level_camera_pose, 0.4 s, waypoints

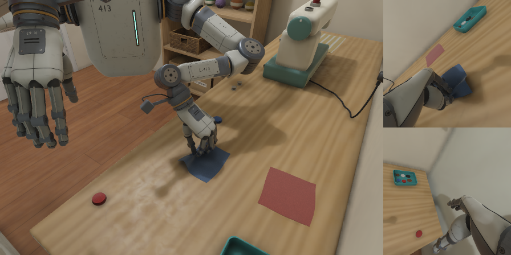R -206 248 333, 0 100 0, 17 0 -98, 96, tips 15 -12 123, 21 106 124, 4 106 125, -13 107 122, -28 104 102. L 23 491 500, 2 100 2, -82 1 58, 6, tips 15 -34 125, 21 -54 126, 4 -56 126, -12 -57 122, -28 -58 109. Camera 506, 1 63 78, 100 -1 0
R449562333500600500517500402096t500500500i500500500m500500500r500500500l500500500 L506623375502600502418501558006t500500500i500500500m500500500r500500500l500500500

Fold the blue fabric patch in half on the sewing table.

L507623374503600502418501558000t501491499i500507499m500509500r500510500l501508500
